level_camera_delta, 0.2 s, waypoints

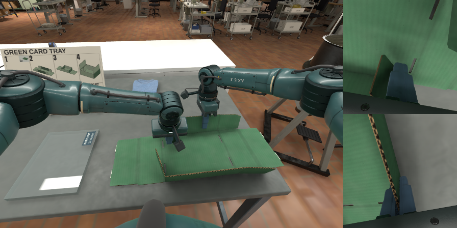R 135 450 445, 2 98 -18, -11 18 98, 2. L -8 452 365, -2 97 23, -99 0 -11, 0. Base. Head -6 41. Camera 489, 0 66 75, 100 0 0

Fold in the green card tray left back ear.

R501503501501501500498 L520501517500500500501 B500500500 E498503
